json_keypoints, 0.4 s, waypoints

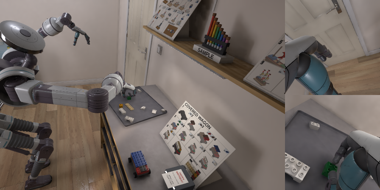R 857 -145 25, 5 -1 -100, 98 -18 5, 9, tips 24 37 134, 26 79 135, 9 55 93. L 600 481 329, 0 0 -100, -98 -18 0, 119, tips 21 14 152, 30 -130 154, 6 -130 154. Camera 269 -1279 866, 46 71 -53, 87 -47 11
{"right": {"points": [850.5, -144.1, 144.7, 842.4, -142.8, 24.1, 871.3, -148.0, 25.7], "thumb": [23.9, 37.2, 133.6], "index": [26.0, 79.4, 135.3], "middle": [8.6, 54.7, 93.1]}, "left": {"points": [599.5, 480.9, 449.4, 531.1, 468.6, 329.4, 667.9, 493.1, 329.5], "thumb": [21.4, 13.5, 151.9], "index": [29.9, -129.6, 153.6], "middle": [5.8, -130.2, 154.5]}}

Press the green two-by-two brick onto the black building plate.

{"right": {"points": [849.4, -143.7, 142.6, 842.4, -142.8, 21.9, 871.2, -147.8, 23.8], "thumb": [23.7, 36.3, 133.8], "index": [25.8, 78.9, 134.8], "middle": [7.9, 54.7, 92.7]}, "left": {"points": [599.8, 480.5, 449.0, 531.2, 468.9, 329.1, 668.1, 492.6, 329.0]}}
